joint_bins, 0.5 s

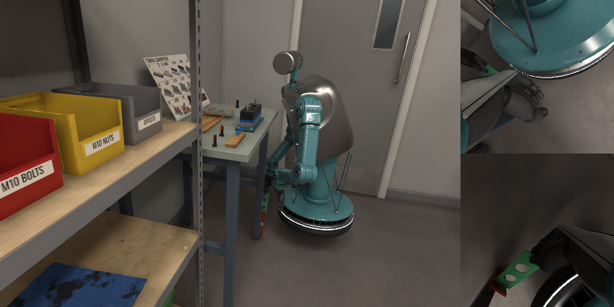R joints 7 20 -34 78 14 -41 136, 306 -147 209, 23 71 -67, -18 -64 -75, 0, tips 15 43 123, 23 47 125, 6 49 125. L joints 32 31 -78 98 13 -64 -35, 263 146 276, 17 49 -85, 29 80 52, 20, tips 15 -30 124, 24 -65 125, 6 -64 125. Torso joints 5. Base. Camera 587 1600 1210, -2 -93 -37, -100 1 3

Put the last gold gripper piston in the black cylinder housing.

139 132 118 96 166 164 103 0 128 128 128 128 128 128 128 128 128 128 128 128 128 128 128 128 54 128 128 128 128 128 128 128 128 128 128 128 128 128
